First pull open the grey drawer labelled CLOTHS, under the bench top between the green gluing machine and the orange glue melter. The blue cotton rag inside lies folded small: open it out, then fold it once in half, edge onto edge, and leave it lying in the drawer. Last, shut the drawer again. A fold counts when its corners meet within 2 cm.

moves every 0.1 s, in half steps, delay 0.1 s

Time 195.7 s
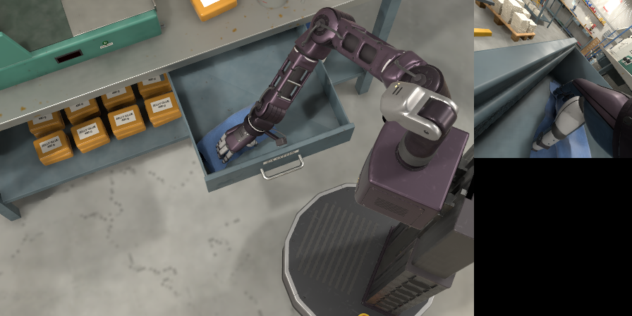C572 R493958404499600500410499456081t513490603i518589604m503587606r489590602l477588586e550871450

R500440510500502500500m500503499
R506430532500514498500m500504499
R511428554500524498500
R516426571500532498500
R516432573500532498500e546446540
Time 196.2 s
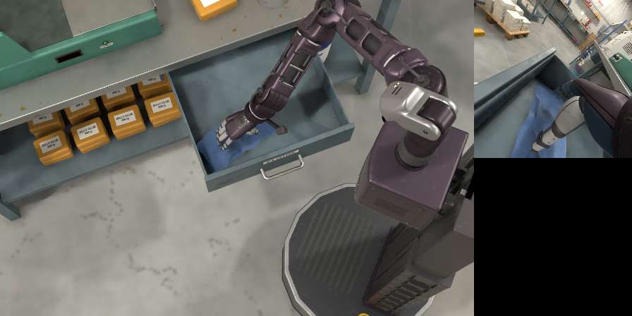C572 R494944410500600500407500464081t513489603i518589604m503589606r489590602l477588586e553860457

R513446559500526498500
R510462540502518498500
R507482520
R502492506
hold
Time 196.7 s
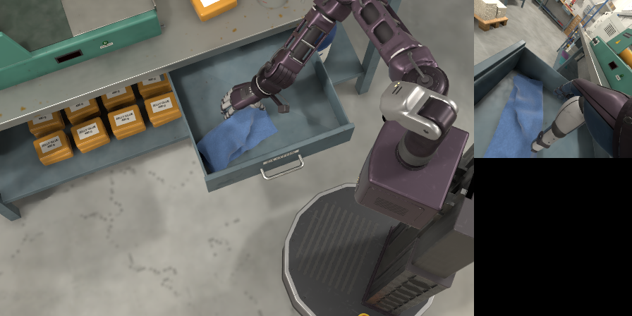C572 R496932423501600501402501482081t513489603i518589604m503589605r489590602l477588586e562851464

hold
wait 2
R495510482500492500500t500512501i500494501m500493500r500493500l500495503
R490522466498482500500t500516502i500488501m500488500r500488500l500491505
R485536449498472502500t500514501i500487501r500489500l500491504
R483544439500466502500t500505500i500494500m500490500r500490500l500492503
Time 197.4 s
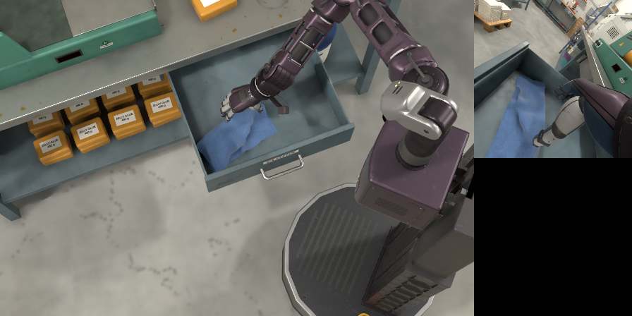C572 R496934420501600500403501477072t513498605i518583606m503583605r489584602l476584588e560852463

R485548431500462502500t500503500i500496500m500495500r500495500l500498501
R485546431500462502500t500503500i500499500m500499500l500498501
R487544445498468502500t500512500i500495500m500499500r500499500
R492542460498476502500t500503500i500499500
R497536476500486502500t500508500i500496500m500496500
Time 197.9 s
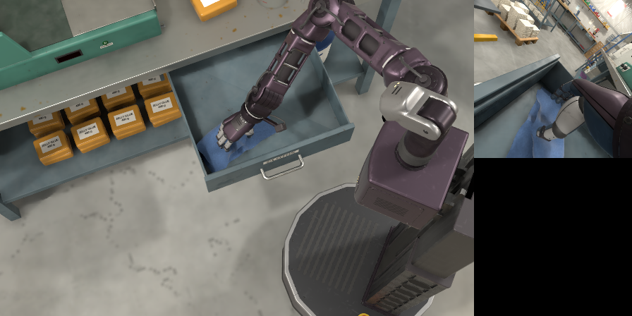C572 R492944406500600500413500451057t513506605i518575606m503575605r489575602l476577591e547858454

R499530486t500494500i500501500m500499500
R500526494
R500528496
R500528498
R500526498
